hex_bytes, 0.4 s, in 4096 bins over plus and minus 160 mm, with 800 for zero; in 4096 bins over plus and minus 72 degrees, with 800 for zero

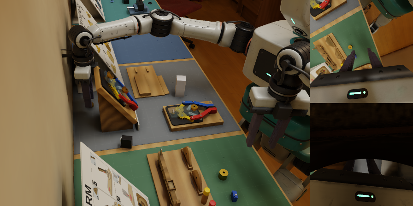R -217 666 814, 0 100 0, -4 0 100, 40. L 311 542 510, 0 100 0, 100 0 -5, 50. Base. Camera 700, 3 64 77, 100 -5 0

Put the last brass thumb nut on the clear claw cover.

7FC7FF81F800800800B068008008008008008009CD800800800
